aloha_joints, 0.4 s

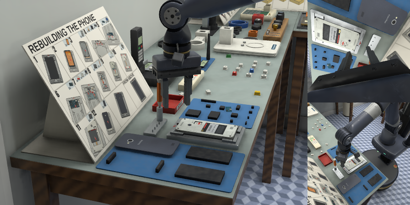R joints -2 40 71 0 69 -124, 575 22 77, 0 0 -100, 81 59 0, 46. Torso joints 380. Base. Camera 253 1055 537, 32 -86 -39, -94 -34 -2
[-0.041, 0.700, 1.239, 0.000, 1.201, -2.162, 0.42, 0.380, 0.000, 0.000, 0.000]

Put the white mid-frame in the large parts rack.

[-0.048, 0.648, 1.348, -0.002, 1.145, -1.471, 0.52, 0.380, 0.000, 0.000, 0.000]
